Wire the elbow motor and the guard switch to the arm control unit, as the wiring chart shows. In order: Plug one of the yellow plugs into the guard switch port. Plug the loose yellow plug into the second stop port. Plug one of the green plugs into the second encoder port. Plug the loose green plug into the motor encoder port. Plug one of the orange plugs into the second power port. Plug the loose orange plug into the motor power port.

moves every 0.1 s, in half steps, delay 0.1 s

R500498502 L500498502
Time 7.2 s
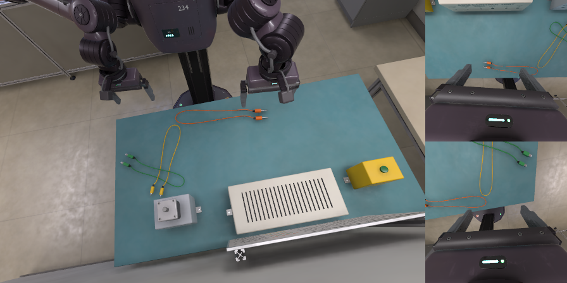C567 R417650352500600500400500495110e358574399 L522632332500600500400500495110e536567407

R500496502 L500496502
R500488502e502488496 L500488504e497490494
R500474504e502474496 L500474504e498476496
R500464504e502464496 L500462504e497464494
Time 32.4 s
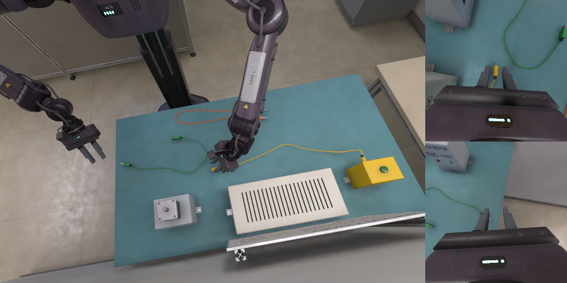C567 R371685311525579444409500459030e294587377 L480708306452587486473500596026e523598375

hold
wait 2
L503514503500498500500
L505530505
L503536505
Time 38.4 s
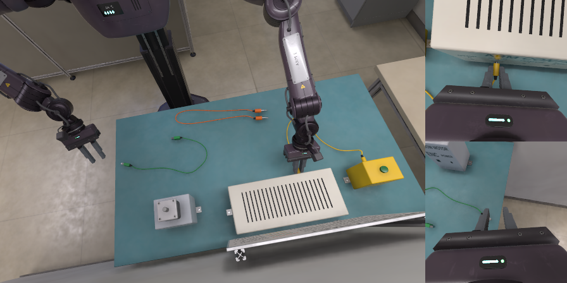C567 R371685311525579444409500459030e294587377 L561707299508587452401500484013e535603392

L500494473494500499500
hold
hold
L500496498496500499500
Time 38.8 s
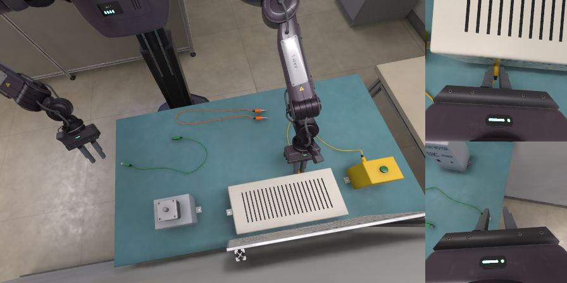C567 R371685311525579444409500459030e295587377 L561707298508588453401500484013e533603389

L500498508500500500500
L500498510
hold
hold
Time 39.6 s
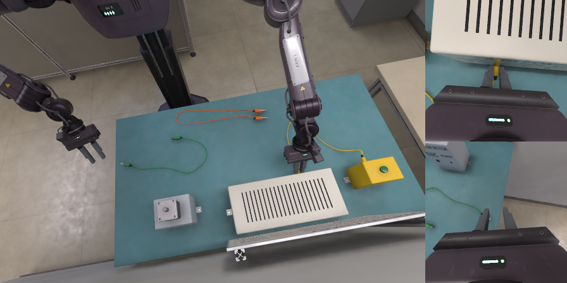C567 R371685310525579444409500460030e294587378 L561707298508587452401500484013e535602391

hold
hold
hold
hold
hold
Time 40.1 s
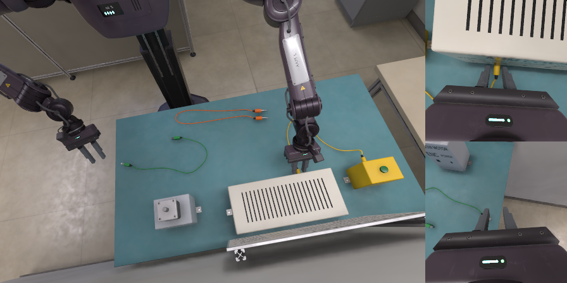C567 R371685310525579444409500459030e294587377 L562707298508588453401500484027e535603391

hold
hold
L498496502
hold
L498498502
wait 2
R523506515505486503497e510504482 L495470511500500500503
R553512530513472507500e522512464 L489444524
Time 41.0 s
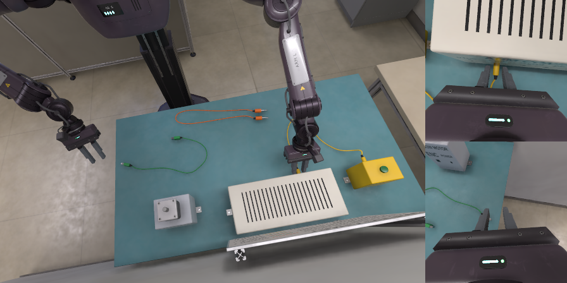C567 R371685311525579444409500459030e294587378 L561707298508588453401500484027e534602390

R579518542520458513500e536514438 L461438538498504500500
R597522552523448517500e563508411 L424448549494510499500
R602524557522444521500e584502398 L401462550492512500500
R601524555520444523500e605498396 L393474548492512500500
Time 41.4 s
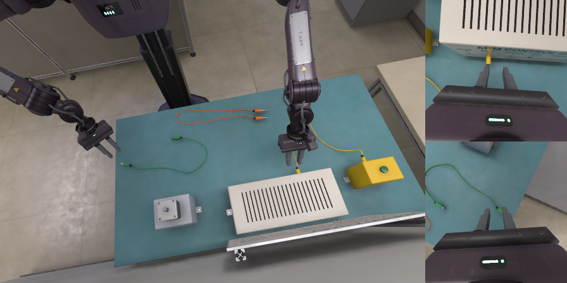C567 R387689319532588464425499434027e302589365 L552695305507587450401500487030e543593404

R599524554519444525500 L389480547492514500500
R597522552517444526500 L387482547492514500500
R597524554512442527500 L387482549492514500500
R595528554508444528500e667506447 L389480549492514500500
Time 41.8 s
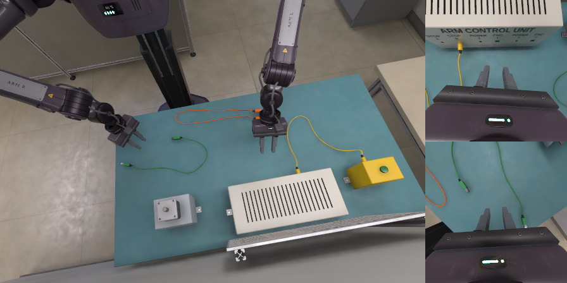C567 R410695330524596489461500408027e328590344 L528690316502583445400500497030e546591416

R592540549504448528500 L389480549494514501500
R583550543503452525500 L394480546494512501500e501498504
R560548534500466518500 L414484536494510501500e500500500
R536540520498480510500 L439488525496508501500e499500496
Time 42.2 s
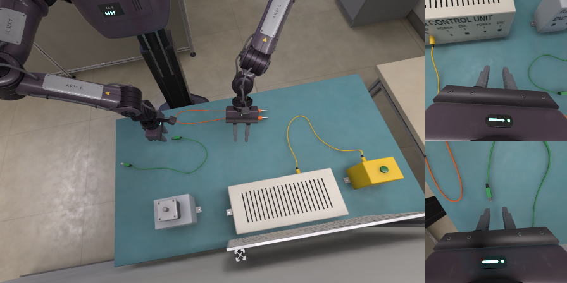C567 R430704341505600500500500400027e364594337 L504686326496580440400500507030e547591421

R514522509 L466494515
R501506504500498500500 L487496503
hold
hold
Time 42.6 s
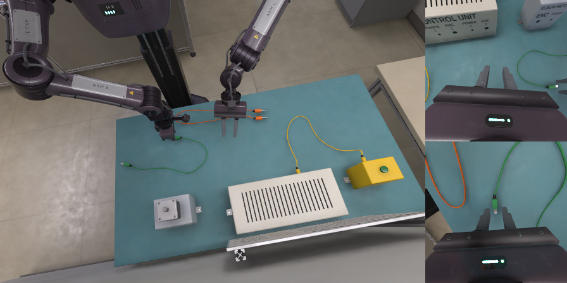C567 R435709343500600500510500400027e375597339 L496685330493579439401500510030e547591421

hold
hold
hold
hold
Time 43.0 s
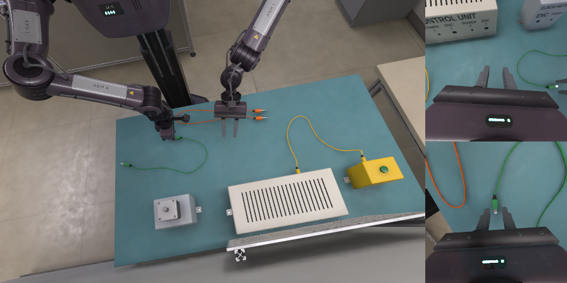C567 R435709343500600500510500400027e375597339 L496685330493579439401500510030e547591421

hold
hold
R496498501 L498500502
R494500499
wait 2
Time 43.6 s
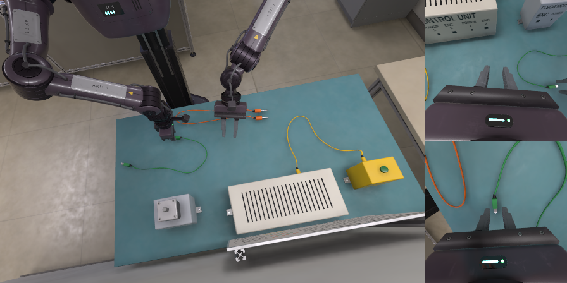C567 R435710343500600500510500400027e374597339 L496685330493579439401500510030e547591421

hold
R493514505500504500500 L498498502
R490530506500506500500
R493534503
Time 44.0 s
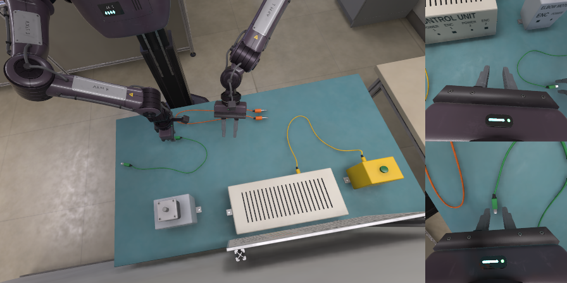C567 R434712343500600500508500400027e374598339 L496685330493579439401500511030e547591421

R498530502498502500486
R497522503
R498512502 L498498502
hold
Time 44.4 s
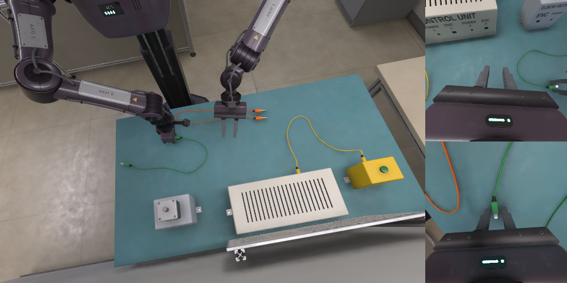C567 R434718343500600500506500400027e375603340 L496685329493579439401500511030e547591421

hold
R498498502500500500487
hold
hold
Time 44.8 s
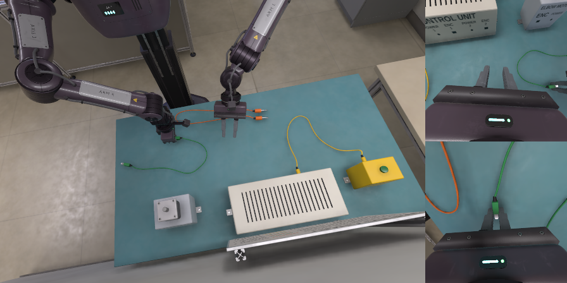C567 R434718343500600500506500400012e375603340 L496685329493579439401500511030e547591421

hold
R498470502
R500442500498496500500
R503432488490478498500
R507436477482458496500e504438491
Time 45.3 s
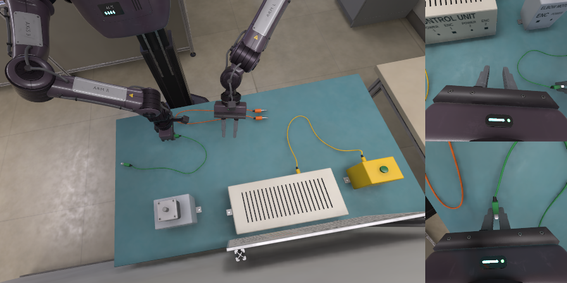C567 R434710343500600498510498401012e373599339 L496685329493579439401500511030e547591421

R513452470477448493500
R515472469474444490500
R515484469474442486500
R515486469477442485500e466484495
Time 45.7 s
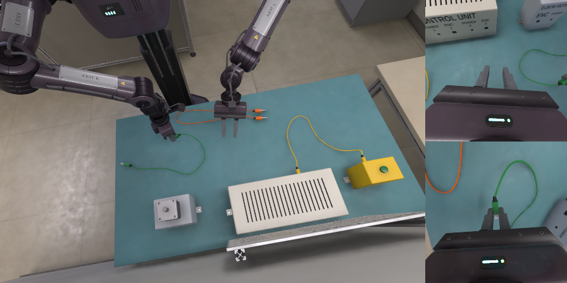C567 R437702337508598484543482412012e373588337 L496685330493579439401500511030e547591421

R517486471480442481500e447498497
R519486471480442479500e431514497 L493500503500500502500
R520488476483442476500e418532502 L471500510499496514500
R520488476485442474500e419534507 L447498517500490527500
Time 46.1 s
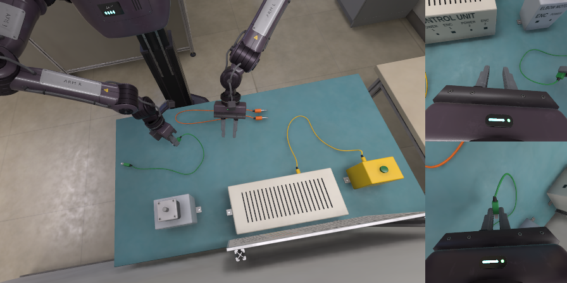C567 R441699330530592476573462443012e362587336 L496685329493579439401499510030e547591420

R517486477490440473500e432526510 L421496526501484541500
R517484479492440472500e446522511 L399496529498482555500
R518484482494442470500e470520508 L394498528495480558500
R516486483498444473500e491516504 L392498523495480558500
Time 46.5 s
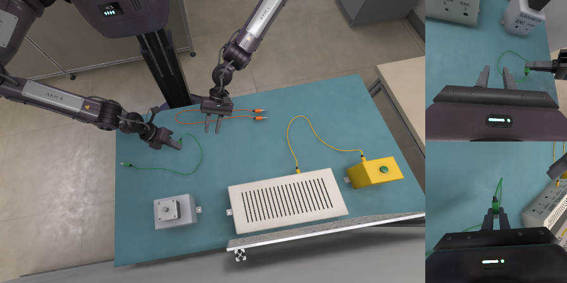C567 R446696324559580491579440487012e347593338 L476685335473572436407463498030e547593420

R511488486500454480500e508510500 L393508503495482552500
R506492491501468484500e513508499 L398518482492484543500
R503496497500484492500 L420520472494490529500
L451518473497496514500
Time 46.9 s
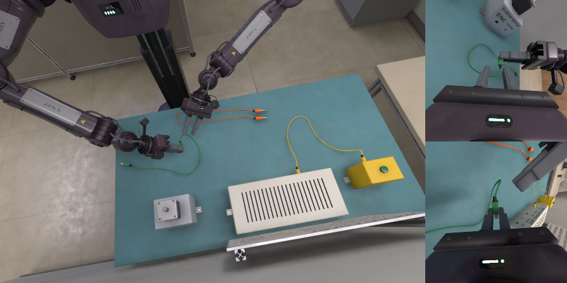C567 R449694321570571511570430510012e346595339 L454688334458557429427432489030e543604410

L477510485497498505500
hold
hold
R498498502
